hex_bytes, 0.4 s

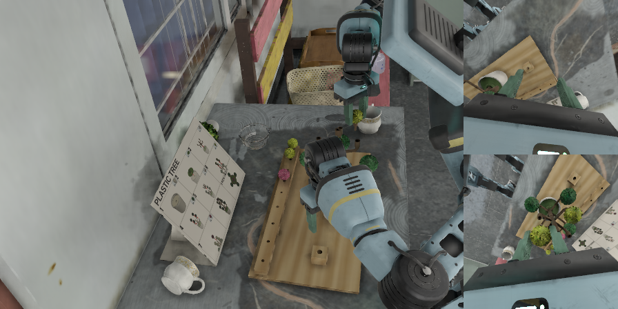R 228 763 1024, 1 100 1, -87 1 -49, 36. L 105 863 756, -1 100 0, -87 -1 -49, 68. Base. Camera 1164, -9 63 77, 99 14 0

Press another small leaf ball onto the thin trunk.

8497E7860800800800C4F800800800800800800617800800800
